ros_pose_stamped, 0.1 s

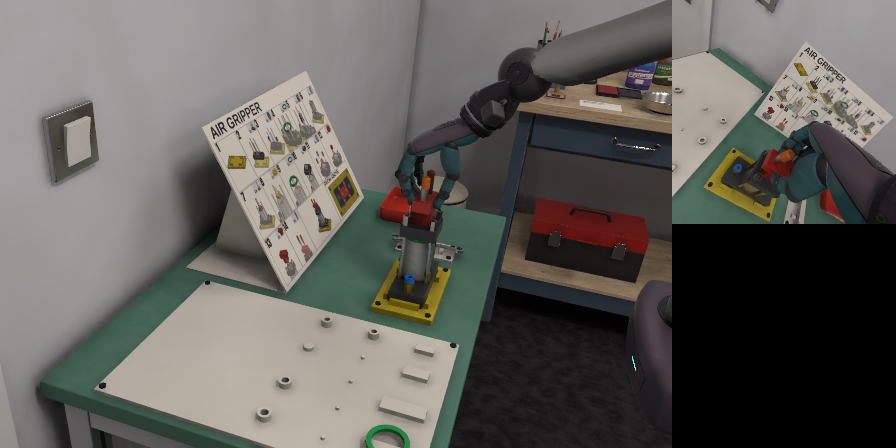R 491 -38 173, 0 5 -100, 100 0 0, 24, tips 16 28 124, 21 67 125, 4 67 125, -12 67 122, -27 64 109. Base. Camera 345 881 588, 27 -85 -46, -94 -33 6
pose: {position: {x: 0.4912, y: -0.0382, z: 0.1728}, orientation: {x: -0.707, y: -0.707, z: -0.019, w: 0.019}}
gripper: {position: 0.0239}
thumb: {thumb_x: 0.0158, thumb_y: 0.0280, thumb_z: 0.1242}
index: {index_x: 0.0206, index_y: 0.0669, index_z: 0.1250}
middle: {middle_x: 0.0038, middle_y: 0.0670, middle_z: 0.1251}
ring: {ring_x: -0.0123, ring_y: 0.0667, ring_z: 0.1217}
little: {little_x: -0.0275, little_y: 0.0639, little_z: 0.1091}
base: {forward: 0.0000, left: 0.0000, turn_left: 0.000}

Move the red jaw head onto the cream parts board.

pose: {position: {x: 0.4911, y: -0.0330, z: 0.1751}, orientation: {x: -0.706, y: -0.707, z: 0.031, w: -0.033}}
gripper: {position: 0.0089}
thumb: {thumb_x: 0.0173, thumb_y: 0.0478, thumb_z: 0.1180}
index: {index_x: 0.0202, index_y: 0.0560, index_z: 0.1220}
middle: {middle_x: 0.0040, middle_y: 0.0606, middle_z: 0.1230}
ring: {ring_x: -0.0120, ring_y: 0.0632, ring_z: 0.1208}
little: {little_x: -0.0273, little_y: 0.0644, little_z: 0.1091}
